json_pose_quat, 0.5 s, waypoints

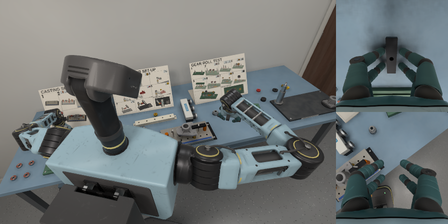R 520 -331 1068, 48 -9 -87, -20 -98 0, 32, tips 19 -24 131, 19 24 131, -19 24 131, -19 -24 131. L 377 638 865, 1 0 -100, 40 -92 0, 27, tips 19 22 131, 19 -22 131, -19 -23 131, -19 22 131. Base. Camera -199 -235 1740, 71 23 -67, 23 -97 -9
{"right": {"position": [0.520, -0.331, 1.068], "rotation": [0.024, 0.963, -0.098, 0.251], "gripper": 0.032, "thumb": [0.019, -0.024, 0.131], "index": [0.019, 0.024, 0.131], "middle": [-0.019, 0.024, 0.131], "ring": [-0.019, -0.024, 0.131]}, "left": {"position": [0.377, 0.638, 0.865], "rotation": [0.001, -0.979, -0.205, -0.003], "gripper": 0.027, "thumb": [0.019, 0.022, 0.131], "index": [0.019, -0.022, 0.131], "middle": [-0.019, -0.023, 0.131], "ring": [-0.019, 0.022, 0.131]}, "base": [0.000, 0.000, 0.000]}

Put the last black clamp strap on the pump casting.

{"right": {"gripper": 0.033, "index": [0.019, 0.025, 0.131], "middle": [-0.019, 0.025, 0.131], "ring": [-0.019, -0.025, 0.131]}, "left": {"position": [0.379, 0.639, 0.862], "rotation": [0.001, -0.979, -0.206, -0.002], "gripper": 0.004, "thumb": [0.018, 0.016, 0.131], "index": [0.019, -0.016, 0.130], "middle": [-0.019, -0.018, 0.130], "ring": [-0.019, 0.014, 0.131]}}
